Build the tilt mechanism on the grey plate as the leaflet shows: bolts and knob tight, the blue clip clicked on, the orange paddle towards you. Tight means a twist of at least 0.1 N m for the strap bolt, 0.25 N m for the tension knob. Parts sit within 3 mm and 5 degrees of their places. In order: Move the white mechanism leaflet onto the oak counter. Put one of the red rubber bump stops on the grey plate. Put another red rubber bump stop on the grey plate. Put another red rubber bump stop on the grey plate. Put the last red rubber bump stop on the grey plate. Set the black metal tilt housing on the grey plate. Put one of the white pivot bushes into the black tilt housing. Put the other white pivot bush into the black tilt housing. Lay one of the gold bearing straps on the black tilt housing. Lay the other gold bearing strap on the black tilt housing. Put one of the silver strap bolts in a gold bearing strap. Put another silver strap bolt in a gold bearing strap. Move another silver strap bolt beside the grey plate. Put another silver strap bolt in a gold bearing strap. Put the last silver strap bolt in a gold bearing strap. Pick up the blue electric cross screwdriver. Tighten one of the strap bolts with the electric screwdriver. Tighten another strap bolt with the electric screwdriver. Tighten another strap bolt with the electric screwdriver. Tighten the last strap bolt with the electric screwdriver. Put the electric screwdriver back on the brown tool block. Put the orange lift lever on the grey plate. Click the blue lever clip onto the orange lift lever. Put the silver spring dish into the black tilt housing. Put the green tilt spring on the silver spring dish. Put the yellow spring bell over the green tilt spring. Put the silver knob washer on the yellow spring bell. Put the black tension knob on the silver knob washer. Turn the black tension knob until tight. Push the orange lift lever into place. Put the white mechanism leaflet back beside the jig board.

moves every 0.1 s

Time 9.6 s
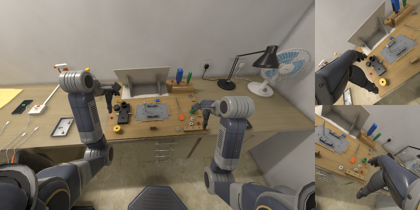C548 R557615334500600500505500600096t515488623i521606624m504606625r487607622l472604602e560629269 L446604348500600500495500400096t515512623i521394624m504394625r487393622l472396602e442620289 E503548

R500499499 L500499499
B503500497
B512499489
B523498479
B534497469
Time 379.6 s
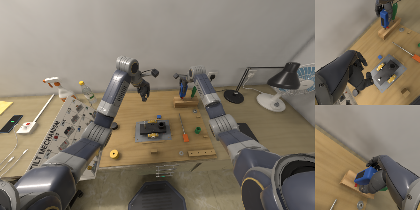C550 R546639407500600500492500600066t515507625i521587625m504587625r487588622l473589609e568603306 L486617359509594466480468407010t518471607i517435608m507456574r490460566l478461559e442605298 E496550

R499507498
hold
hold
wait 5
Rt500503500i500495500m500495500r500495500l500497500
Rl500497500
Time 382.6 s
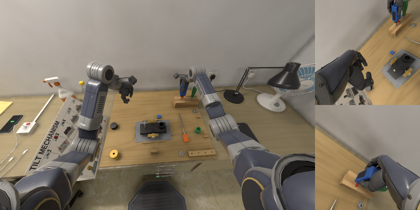C550 R546636406500600500492500600036t517521625i521572625m504571625r487571621l472568609e568603306 L461612353504599486480487403010t518471607i517435608m507456574r490460566l478461559e431613288 E496550

R500470498 L450489486511501503500
R500468498 L450489486511501503500
R497467497500498500500t500537486r501495499 L462492490508500503500
R494467494500495500500 L482496495504500501500
R489472487500491500500
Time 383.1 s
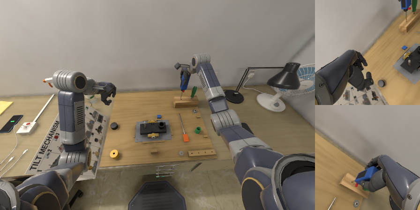C550 R545620405499600500487500599036t516521625i521572625m504571625r488571622l472568609e569598309 L442608350501600501480501402010t518471607i517435608m507456574r490460566l478461559e424618279 E496550

R482481480500486500500
R475492473500483500500
R470500469500482500500e501512491
R468505467499481500500e500513490
R468506468499481500500e498512491
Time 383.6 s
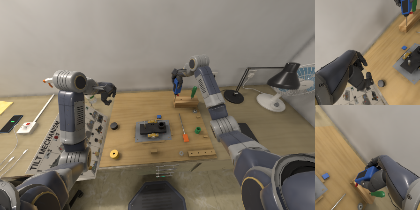C550 R530618390499600500456500590036t516521624i521572625m504571625r488571622l472568609e569603305 L442608350500600500480500402010t518471607i517435608m507456574r490460566l478461559e423617279 E496550

R468507468499482500500
R468507467499482500500
R468507467500481500500
R468507468500481500500
R468507468499482501500
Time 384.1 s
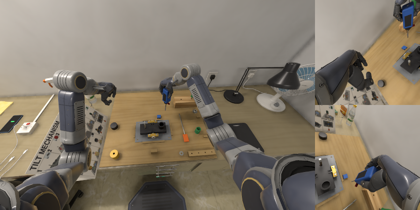C550 R512623373500600500428500569036t516521624i521572625m504571625r488571622l472568609e567610300 L442608350500600500480500402010t518471607i517435608m507456574r490460566l478461559e423617279 E496550

R468506468499482501500
R470506468500482500500t499537486
R471507470500483500500
R477507476499487500500
R486506484499492500500
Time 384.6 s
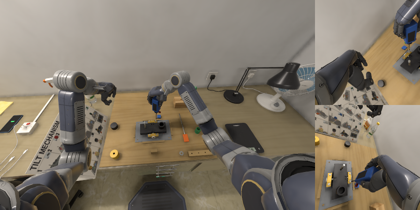C550 R498627358500600498411501545036t515521624i521572625m504572626r488571622l472568609e563614297 L442608350501600500480500402010t518471607i517435608m507456574r490460566l478461559e424618279 E496550

R494503492500496500500
R498500497
R500499499
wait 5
R501499499
hold
R501498499
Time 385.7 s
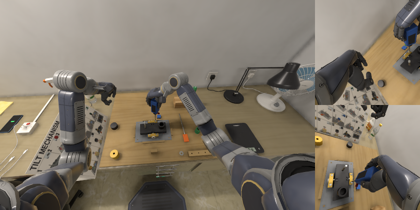C550 R497628357500600498410501544036t514521624i521571625m504572626r488572622l472568609e562615296 L442608350501600500480500402010t518471607i517435608m507456574r490460566l478461559e423617279 E496550

hold
hold
R500501499501500499500t502537486
R500504498502499499500
R500505498502499499500
R501504499
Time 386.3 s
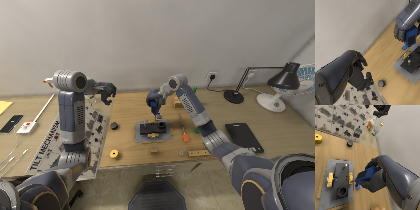C550 R497631358501600500410501543036t515521624i521572625m504572626r488571622l472568609e562615296 L442608350501600500480500402010t518471607i517435608m507456574r490460566l478461559e423617279 E496550

hold
hold
R500499499
hold
hold
R501501498
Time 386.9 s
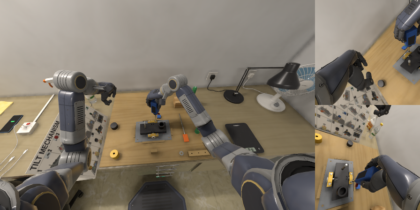C550 R497631358501600500410501543036t515521624i521572625m504572626r488571622l472568609e562616296 L442608350501600500480500402010t518471607i517435608m507456574r490460566l478461559e423618279 E496550

R501503499
R501504499
hold
R501505499
hold
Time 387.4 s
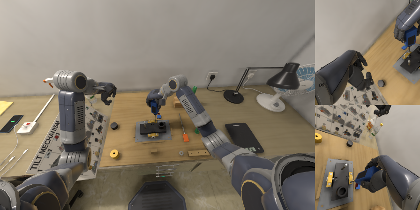C550 R497631358501600501410500543036t515521624i521571625m504571625r488571622l472568609e562616296 L442608350501600500480500402010t518471607i517435608m507456574r490460566l478461559e423618279 E496550

R501505499499501500500
hold
hold
hold
R501505498
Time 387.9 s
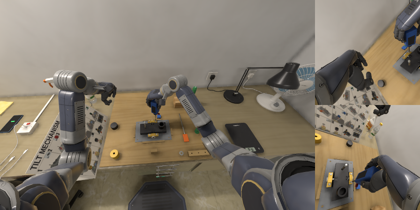C550 R496631358501600501410500543036t515521624i521571625m504571625r488571622l472568609e562616296 L442608350501600500480500402010t518471607i517435608m507456574r490460566l478461559e423618279 E496550

hold
R501505499
hold
hold
hold
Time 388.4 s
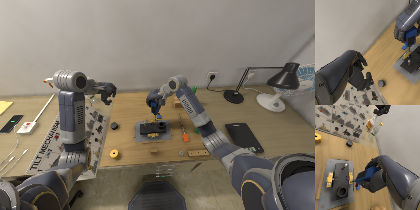C550 R496632358501600501410500543036t515521624i521571625m504571625r488571622l472568609e562616296 L442608350501600500480500402010t518471607i517435608m507456574r490460566l478461559e423618279 E496550

R501505498
hold
hold
hold
R501505499
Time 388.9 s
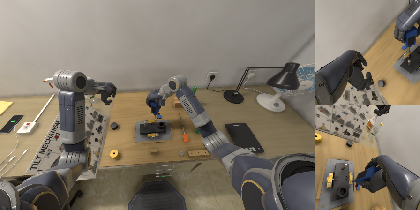C550 R496632358501600501410500543036t515521624i521571625m504571625r488571622l472568609e562616295 L442608350501600500480500402010t518471607i517435608m507456574r490460566l478461559e423618279 E496550

hold
hold
R501505499500501499500
hold
R501505498
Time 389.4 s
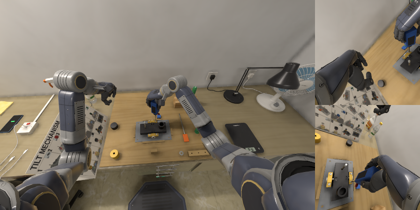C550 R496632358501600501410501544036t515521624i521571625m504571625r488571622l472568609e562616295 L442608350501600500480500402010t518471607i517435608m507456574r490460566l478461559e423618279 E496550

Rt503537487r500494499
hold
R501506499
hold
hold
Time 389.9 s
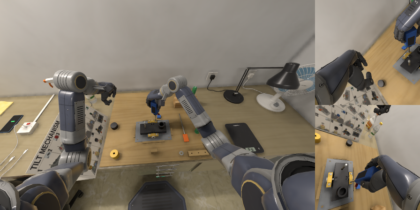C550 R496632358501600501410501544036t516521624i521571625m504571625r487571622l472568609e562616295 L442608350501600500480500402010t518471607i517435608m507456574r490460566l478461559e423618280 E496550

hold
R501505498499501500500
hold
hold
R502505499
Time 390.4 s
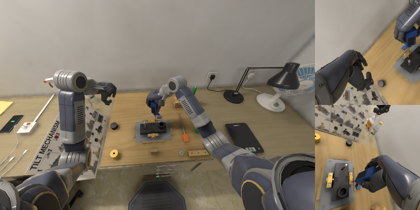C550 R496632358501600501411501545036t516521624i521571625m504571625r487571622l472568609e562616295 L442608350501600500480500402010t518471607i517435608m507456574r490460566l478461559e423618279 E496550

hold
R501506498
hold
hold
R501505499
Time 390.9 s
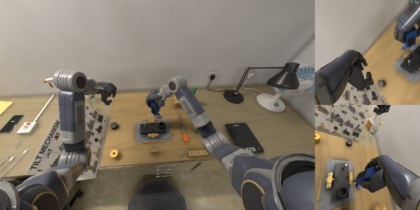C550 R496633358501600501411501545036t516521624i521571625m504571625r487571622l472568609e562616295 L442608350501600500480500402010t518471607i517435608m507456574r490460566l478461559e423617279 E496550

hold
R501505499
hold
hold
hold
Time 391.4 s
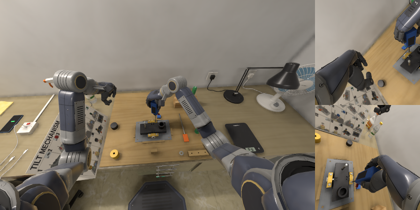C550 R496633358501600501410501544036t512520624i521570625m504571625r487572622l472568609e562616295 L442608350501600500480500402010t518471607i517435608m507456574r490460566l478461559e423618280 E496550

R502506499
R502506499500502500500i499484495m500486495
R501499500500500500500t511539487i499486496
Rt516540487i499488497r500491498
Rt521541487i499490498
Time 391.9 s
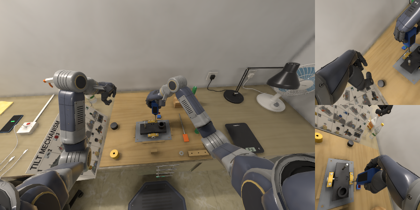C550 R496633358501600501409501542035t503519623i522566624m505571625r487576623l472568609e562616295 L442608350501600500480500402010t518471607i517435608m507456574r490460566l478461559e423617279 E496550

hold
Rt522541486r500490497
R501499499500502500500t523541486i499489496
R501499499500496500500t524541485
R502498499501488500500t525542485r500491498
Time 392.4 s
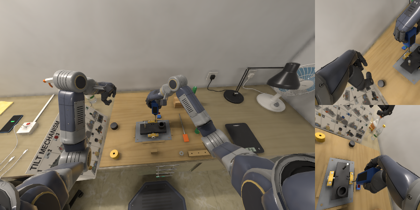C550 R497632358501600500406501535036t507519624i522567625m506572625r487576622l472568609e562616295 L442608350501600500480500402010t518471607i517435608m507456574r490460566l478461559e423617279 E496550

R502497498501484500500
R502497498500483500500
R502497498500483500500t518540485i498484495
R502496497500484501500t514539486i498482495
R501496497501490501500
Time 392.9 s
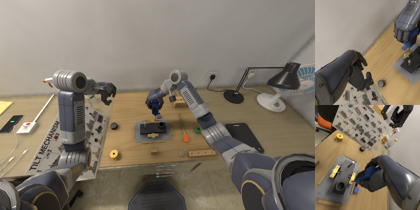C550 R498632357501600501400501502036t521521625i521572625m505571625r487570621l472568609e563611300 L442608350501600500480500402010t518471607i517435608m507456574r490460566l478461559e423617279 E496550

R500495498t507537486i499480494
R500493498
R500492498t504536486i499479494
hold
R500492499500501500500
Rt503536487r501497500
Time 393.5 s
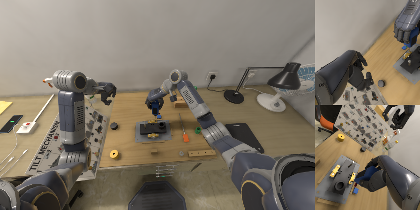C550 R498632357501600501400501501036t521521624i521572625m504571625r487570621l472568609e562610300 L442608349501600500480500402010t518471607i517435608m507456574r490460566l478461559e423617278 E496550

Rt499537486i499480494m500488496
hold
Rr501496499
hold
hold
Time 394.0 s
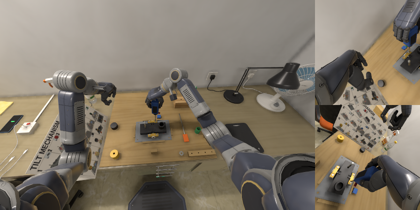C550 R497630358500600501400500502036t519521624i520572625m504571626r487570621l472568609e562610302 L442608350501600500480500402010t518471607i517435608m507456574r490460566l478461559e423618279 E496550

R501502499
R501503499
R501503498500497500500
R501501498500493500500
R502500498500490500500
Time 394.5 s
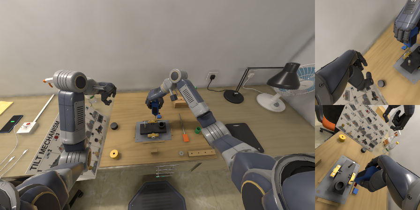C550 R498632357501600501400501497036t519521624i520572625m504571626r487570621l472568609e562609302 L442608350500600500480500402010t518471607i517435608m507456574r490460566l478461559e423618279 E496550

R502499499500489500500
R502499500500493500500
R501498499
R501496498
R500495499
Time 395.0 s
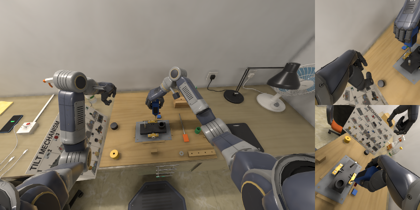C550 R498631357500600501401500486036t519521624i520572625m504571626r487570621l472568609e562607304 L442608350501600500480500402010t518471607i517435608m507456574r490460566l478461559e423617279 E496550

R500495499
hold
hold
hold
R501500499
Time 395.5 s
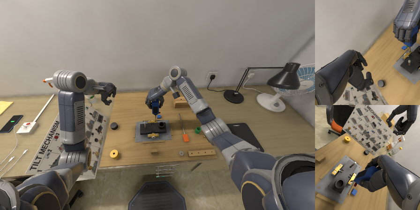C550 R498630357500600501401500486036t519521624i520572625m504571626r487570621l472568609e561607304 L442608350501600500480500402010t518471607i517435608m507456574r490460566l478461559e423617279 E496550

R501502499501499500500
R501502499501496500500
R501501499500493500500
R501500499500490500500
R501499499500489500500
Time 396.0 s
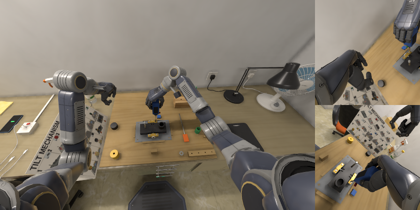C550 R498632358500600501403500477036t519521624i520572625m504571626r487570621l472568609e561605306 L442608350500600500480500402010t518471607i517435608m507456574r490460566l478461559e423618279 E496550

R501499499500493500500
R501498499
R501496499
R501494498
hold
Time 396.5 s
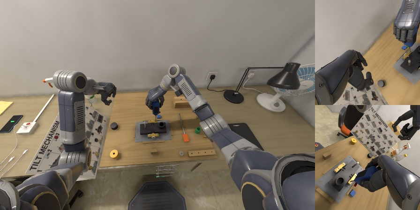C550 R499631357500600501404500471036t519521624i520572625m504571626r487570621l472568609e560604307 L442608350501600500480500402010t518471607i517435608m507456574r490460566l478461559e423618279 E496550

hold
hold
R500496499500501500500
R498493499500503500500t501537486r500497499
R495492499500508500500
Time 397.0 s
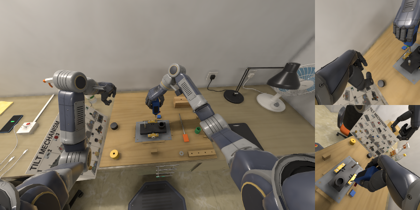C550 R498629357500600501404500473036t519521624i520572625m504571626r487570621l472568609e560604307 L442608350501600500480500402010t518471607i517435608m507456574r490460566l478461559e423617279 E496550

R493494498501512500500
R491496498501515500500
R491497498500516500500
R490497498500516500500e501505495
R490498498500517500500
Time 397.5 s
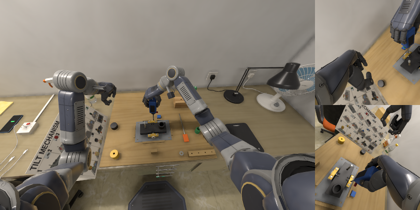C550 R493628357501600501400501500036t520522624i520573625m504571626r487570621l472568609e560608304 L442608350501600500480500402010t518471607i517435608m507456574r490460566l478461559e424618279 E496550

R490497498500517500500
R490497497500516500500
R490497498501516500500
R490498498501516500500
R491499498500516500500
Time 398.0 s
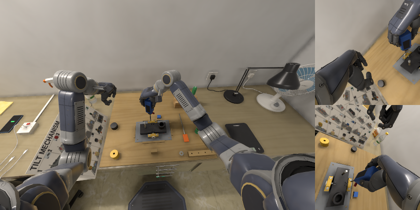C550 R488628357501600501405501531036t520522624i520573625m504571626r487570621l472568609e559611301 L442609350501600500480500402010t518471607i517435608m507456574r490460566l478461559e424618279 E496550

R492499498500514500500
R495501498500509500500
R497502498500505500500
R499501499
hold
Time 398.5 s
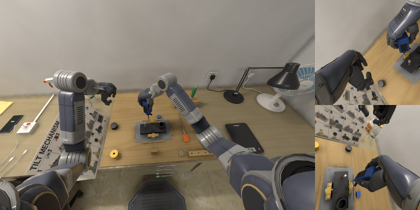C550 R485629357501600500411501545036t520522624i520573625m504571626r487570621l472568609e557613299 L442609350501600500480500402010t518471607i517435608m507456574r490460566l478461559e424618279 E496550

hold
hold
R502501499502499500500
R502504500502498500500
R502505500501498499500
R501503499
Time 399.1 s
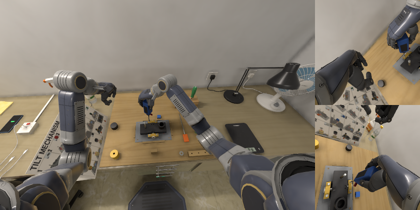C550 R485631357502600502410501543036t520522624i520573625m504571626r487570621l472568609e557614298 L442609350501600500480500402010t518471607i517435608m507456574r490460566l478461559e424618279 E496550

R501501499
hold
hold
hold
hold
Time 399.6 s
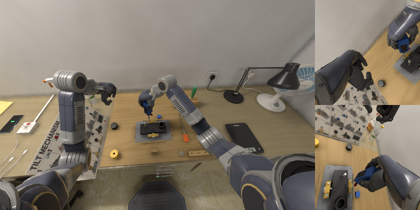C550 R485631357502600502410501543036t520522624i520573625m504571626r487570621l472568609e558614298 L442609350501600500480500402010t518471607i517435608m507456574r490460566l478461559e424618279 E496550

hold
hold
R501500499
R501503499
R501504498
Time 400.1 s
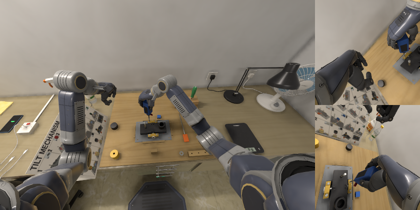C550 R485631357502600502410501543036t520522624i520573625m504571625r487570621l472568609e558614298 L442609350501600500480500402010t518471607i517435608m507456574r490460566l478461559e424618279 E496550

R501505498500500500500
R501506499t502537486r499498500
hold
hold
R501506499
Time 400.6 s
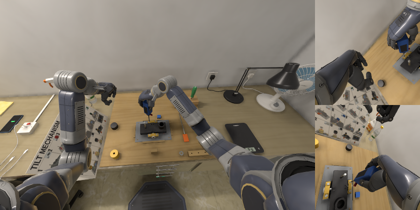C550 R485632358501600503410500543035t521522624i520573625m504571625r486570621l472568609e558614298 L442609350501600500480500402010t518471607i517435608m507456574r490460566l478461559e424618279 E496550

hold
hold
hold
R501506499499501499500t500536486i501478494r501497500
hold
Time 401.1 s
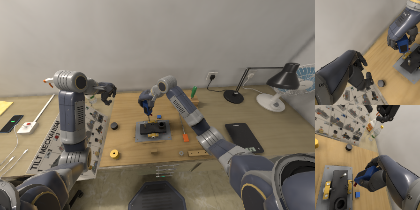C550 R485632358501600502410500544035t521522624i520573625m504571625r486569621l472568609e557614298 L442609350501600500480500402010t518471607i517435608m507456574r490460566l478461559e424618279 E496550

hold
hold
hold
hold
hold
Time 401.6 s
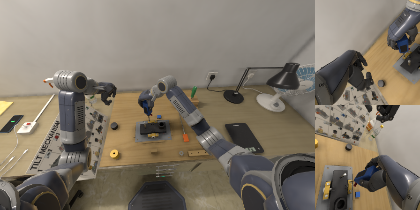C550 R485632358502600502410500544035t521522624i521573625m504571625r487570621l472568609e557614298 L442609350501600500480500402010t518471607i517435608m507456574r490460566l478461559e424618279 E496550

hold
hold
R502505498t499536487m500487496r500496499
R502506498
hold
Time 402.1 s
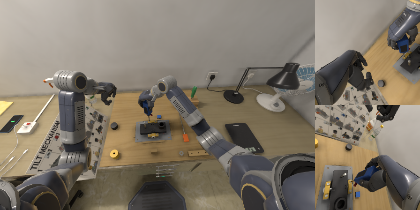C550 R485632358501600502410500544035t521522624i521573625m504571625r486569621l472568609e557614298 L442609350501600500480500402010t518471607i517435608m507456574r490460566l478461559e424618279 E496550

hold
R501506499
hold
R501506498
R502506498500501500500
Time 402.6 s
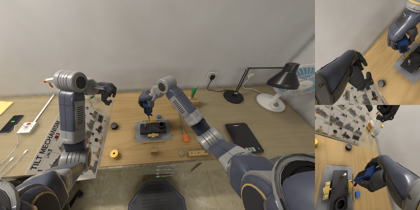C550 R485632358501600502410500544035t521522624i521573625m504571625r486569621l472568609e557614298 L442609350501600500480500402010t518471607i517435608m507456574r490460566l478461559e424618279 E496550

hold
R501506498
R501506499499500499500
R501506499
hold
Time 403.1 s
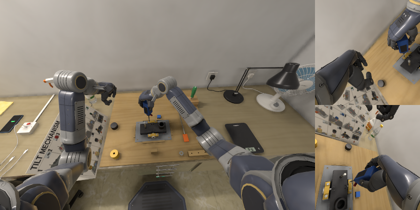C550 R485633358501600503411500545035t521522624i521573625m504571625r486569621l472568609e557615298 L442609350501600500480500402010t518471607i517435608m507456574r490460566l478461559e424618279 E496550

R501507498
hold
Rt503538486i499482495
R502506500t509539486i498485496m500487496r501493498
Rt515540486i498488497m500487496
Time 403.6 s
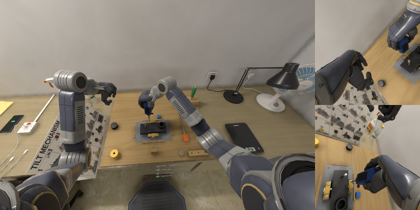C550 R485633358501600503410500543036t505519623i522566624m505572626r486575622l472568609e557615298 L442608350501600500480500402010t518471607i517435608m507456574r490460566l478461559e424618280 E496550

R502506501t520541486i498490498r501492498
R501499500500500500500t522541485i499490497
hold
R500500499t522541484i498488496r500492498
hold
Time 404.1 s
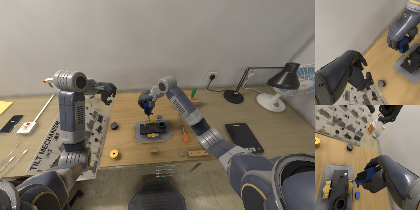C550 R485633357501600502409500541036t509519624i522568625m506572626r486575622l472568609e557614298 L442609350500600500480500402010t518471607i517435608m507456574r490460566l478461559e423618279 E496550

hold
R501499498500495500500
R502498498500487500500
R502498498500484500500t520540485i499485496m498485495
R502497498501483500500
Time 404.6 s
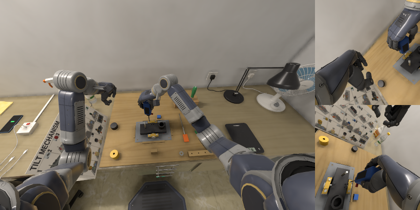C550 R486633357501600502403500523036t516521624i522571625m505573626r485573621l472568609e558612300 L442609350501600500480500402010t518471607i517435608m507456574r490460566l478461559e423618279 E496550

R502497498501483500500i498482495
R502496498500484500500
R501496498500491500500t509536486i499479494
R501495498500498500500
R501493498t505535486i500478494m501487495r501498500
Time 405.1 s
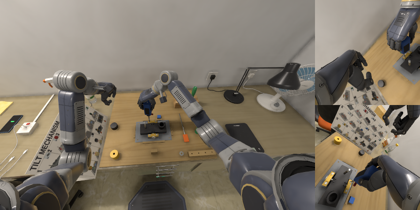C550 R486632356500600503400500499035t525523624i520573625m503571626r486569620l472568609e557609303 L442609350501600500480500402010t518471607i517435608m507456574r490460566l478461559e424618278 E496550

R501492498
Rt503535486
hold
hold
Rt502535487r500497500
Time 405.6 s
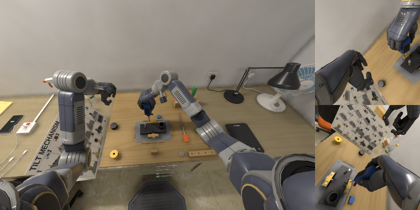C550 R486632356500600503400500500035t525522624i520573625m504571626r486569621l472568609e557609302 L442608349501600500480500402010t518471607i517435608m507456574r490460566l478461559e424618278 E496550

hold
R501495499
R501497498500499500500t501536486r501496499
R501497498500495500500
R501498498500491500500
